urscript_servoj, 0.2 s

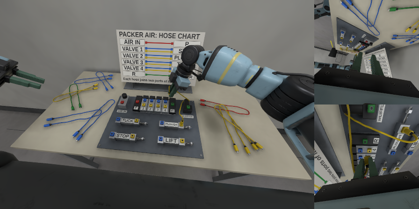R joints 109 16 -86 68 100 -80 -55, 580 -28 137, -7 31 -95, -96 -27 -2, 12. L joints 106 83 -73 74 134 -89 -77, 469 516 253, 25 -70 -67, 94 34 0, 25. Torso joints 435. Base. Head 5 50. Camera 175 7 521, 64 6 -76, 9 -100 0
servoj([1.9101, 0.2835, -1.4991, 1.1931, 1.7468, -1.3902, -0.9626]) # right
rq_move(226) # right
servoj([1.8435, 1.4550, -1.2778, 1.2878, 2.3330, -1.5447, -1.3503]) # left
rq_move(197) # left
set_torso([0.435])
set_base([0.000, 0.000, 0.0000])
set_head([0.0935, 0.8702])

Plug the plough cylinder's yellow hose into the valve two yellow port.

servoj([1.8623, 0.2064, -1.4569, 1.1398, 1.7868, -1.3201, -0.9539]) # right
rq_move(254) # right
servoj([1.8426, 1.4558, -1.2783, 1.2869, 2.3345, -1.5448, -1.3523]) # left
